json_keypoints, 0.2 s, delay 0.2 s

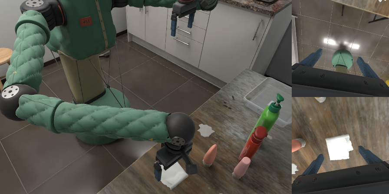R 964 -251 812, 0 0 -100, -10 -99 0, 110. L 611 195 1033, 0 0 -100, 0 -100 0, 110. Camera 1149 -548 1461, -52 50 -69, 69 72 0
{"right": {"points": [964.5, -251.1, 931.9, 970.5, -186.6, 811.8, 957.3, -315.9, 812.1]}, "left": {"points": [610.9, 195.4, 1153.3, 610.7, 130.5, 1033.3, 610.6, 260.5, 1033.4]}}

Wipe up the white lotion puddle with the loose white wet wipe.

{"right": {"points": [967.5, -250.8, 910.8, 973.8, -186.3, 790.7, 960.6, -315.7, 790.9]}, "left": {"points": [610.7, 195.1, 1153.2, 610.6, 130.3, 1033.1, 610.5, 260.3, 1033.2]}}
